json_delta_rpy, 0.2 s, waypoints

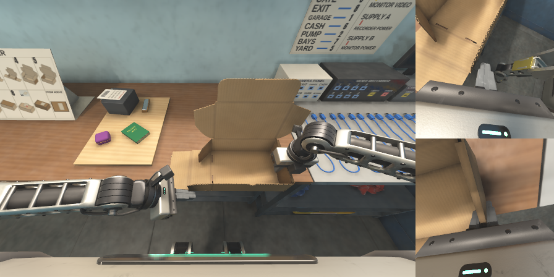R 344 -260 26, 10 0 -99, -1 -100 0, 9. L 248 53 36, 17 -70 -69, -97 -24 0, 0. Base. Head 0 52. Camera 115 0 496, 62 0 -79, 0 -100 0

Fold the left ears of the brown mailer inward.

{"right": {"position": {"x": -0.2, "y": -0.6, "z": -5.0}, "rotation": {"roll": 0.0, "pitch": 0.0, "yaw": -0.1}, "grip": 0.00}, "left": {"position": {"x": 0.7, "y": 0.5, "z": 0.1}}, "base": {"forward": -0.1, "left": 0.0, "turn_left": 0.0}}
